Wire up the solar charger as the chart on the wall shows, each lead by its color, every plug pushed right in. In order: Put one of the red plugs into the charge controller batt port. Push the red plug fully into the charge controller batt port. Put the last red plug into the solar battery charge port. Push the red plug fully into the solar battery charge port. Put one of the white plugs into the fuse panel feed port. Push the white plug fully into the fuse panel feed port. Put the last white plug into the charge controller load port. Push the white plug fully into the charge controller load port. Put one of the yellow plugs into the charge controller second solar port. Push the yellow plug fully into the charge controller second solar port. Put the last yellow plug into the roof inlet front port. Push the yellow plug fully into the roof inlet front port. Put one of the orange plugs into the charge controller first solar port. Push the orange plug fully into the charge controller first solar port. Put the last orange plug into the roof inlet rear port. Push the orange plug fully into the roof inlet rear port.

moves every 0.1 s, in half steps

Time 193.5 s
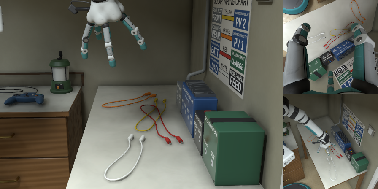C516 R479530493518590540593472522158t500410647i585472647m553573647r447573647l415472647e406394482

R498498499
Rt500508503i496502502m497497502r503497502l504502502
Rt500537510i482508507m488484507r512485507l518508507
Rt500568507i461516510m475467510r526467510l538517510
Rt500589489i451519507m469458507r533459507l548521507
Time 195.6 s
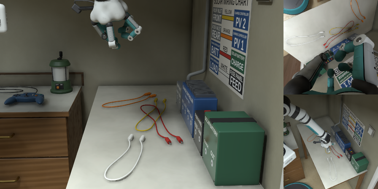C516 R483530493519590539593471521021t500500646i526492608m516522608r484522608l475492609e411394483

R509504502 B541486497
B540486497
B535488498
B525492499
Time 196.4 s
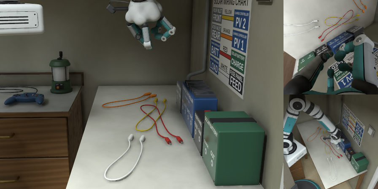C516 R505530495519590539594472520021t500500646i526492608m516522608r484522608l475492609e431394485

hold
hold
hold
hold
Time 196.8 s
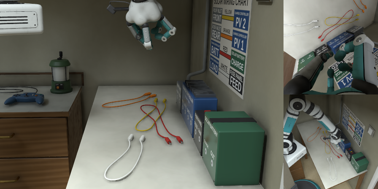C516 R505530496518590539594472520021t500500646i526492608m516522608r484522608l475492609e432394485

hold
Rm496494502r504494502
hold
Rm496494502r504494502
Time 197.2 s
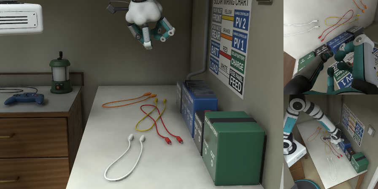C516 R505530496518590539594472520015t500500646i526492608m514518610r486518610l475492609e432394485

Rm496494502r504494502
Rm495494502r505494502
Rm496495502r504495502
Rm498498504r502498503
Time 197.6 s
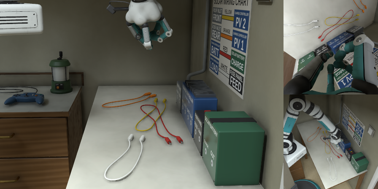C516 R505530496518590539594472520004t500500646i526492608m509512613r491512613l475492609e432394485

Rm500500505r501499505
Rm500501505r500500505
Rm501501505r499501505
Rm501501505r499501506
Rm501501505r499502506
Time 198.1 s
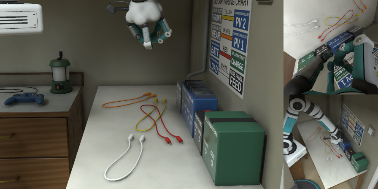C516 R505530496518590539594472520005t500500646i526492608m509513622r491512622l475492609e432394485

Rm501501505r499502505
Rm501502505r499502505
R498498499m501502505r498502505
Rm501502505r498502505
Rm502502505r498502505
Rm502502505r498503505
Rm502503505r498503505
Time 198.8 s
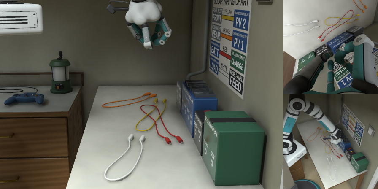C516 R505530495518590539594472520011t500500646i526492608m512517632r488516632l475492609e432394485

Rm502503505r498503505
R498500499m502503505r498503505
R497506497496502501500m502503504r498503504
R495518491492502502500m502503504r498503504
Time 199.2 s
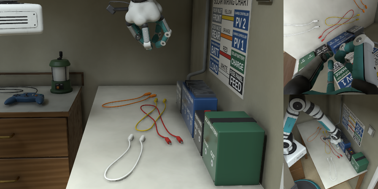C516 R505531495518591538594472520018t500500646i526492608m515521639r485520638l475492609e432394485

R493532485489504503500m503504504r498503504
R491544478483506505500m503504504r497504504
R490554474478508504500m503504504r497504504
R491560471474508504500m503504504r497504504
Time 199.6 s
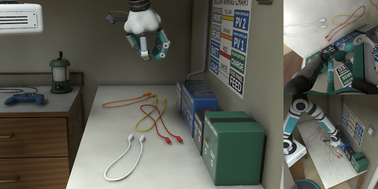C516 R503540490517595527596478519025t500500646i526492608m518525644r482525643l475492609e437397485

R495564468473508500500r498503503
R497564470472508496500
R501564475472506492500
R507562483475504487500
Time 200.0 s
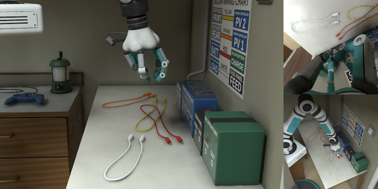C516 R503555484520598506596480518030t500500646i526492608m520528646r480528646l475492609e446402486

R512558492478502484500
R516552504483500480500
R515548516491498476500
R516544531498496473500
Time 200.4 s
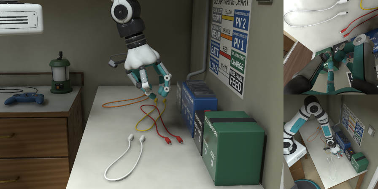C516 R508566484533594495593469521030t500500646i526492608m520528646r480528646l475492609e457410489

R512538540505494475500
R508532548510494478500
R503526551513494479500
R499520552514494483500
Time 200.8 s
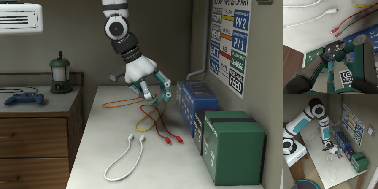C516 R510574494548588502585453522030t500500646i526492608m520528646r480528646l475492609e464418493

R496516549514494485500
R494512542515494489500
R493508531512494492500
R495504518509496495500
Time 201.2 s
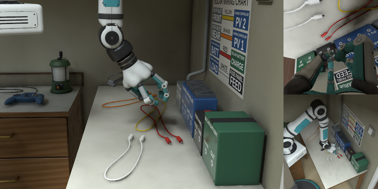C516 R510577504555583512580444521030t500500646i526492608m520528646r480528646l475492609e468423496

R496500507
hold
hold
Rt500501499m499498500r501499500
Rt500518483m496495500r503495500
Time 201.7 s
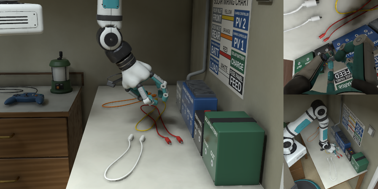C516 R510577505555582514580443520030t500500646i526492608m520528646r480528646l475492609e469424496

Rt500520481
Rt500517481
Rt500510483
Rt500507484
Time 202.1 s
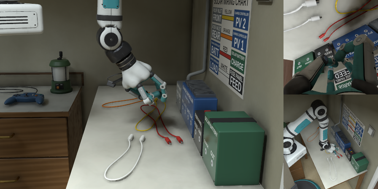C516 R510577505555582514580443520037t500523622i526492608m517523646r483523646l475492609e469424496

Rt500505483
Rt500503484
hold
hold
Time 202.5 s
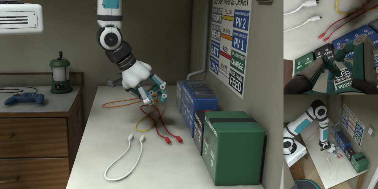C516 R510577505555582514580443520041t500528602i526492608m517523646r483523646l475492609e469424496

R501498502500508500500
R503498503500518500500
R508496506500530500500
R515494508500542500500
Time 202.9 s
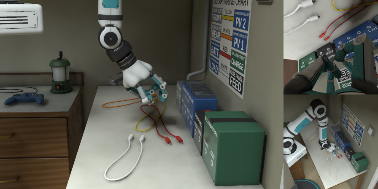C516 R511577505557582507582443510041t500528600i526492608m517523646r483523646l475492609e468424500

R519494509499550498500
R520496511499554498500
R522504510498554501500
R524516510498554501500
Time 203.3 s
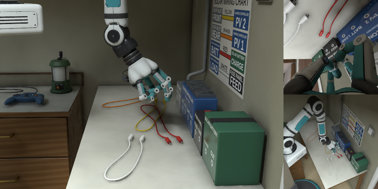C516 R516576507556582485579443479041t500528600i526492608m516523646r483523646l475492609e467425512

R525526507500554500500
R529538506500556500500
R531548507500556500500
R531552507500554500500
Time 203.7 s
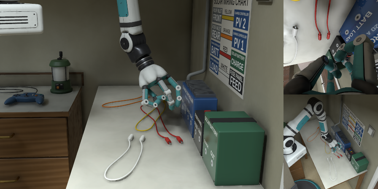C516 R522585508545582464564443449041t500528600i526492608m516523646r483523646l475492609e470435522

R530550503500550500500
R523540501500540500500
R513528502500528500500
R506514500500514500500
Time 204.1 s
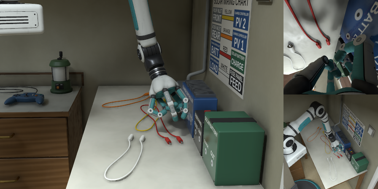C516 R527594509532582452546442433041t500528600i526492608m516523646r483523646l475492609e474447526

hold
R499498496500502500500
hold
hold
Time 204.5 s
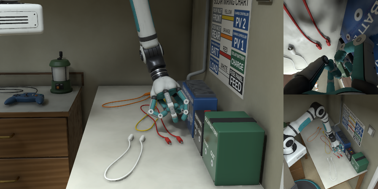C516 R527594509531582451544442431041t500528600i526492608m516523646r483523646l475492609e474448526

hold
hold
R498512499
R499528498502498499500
R500546500502496499500
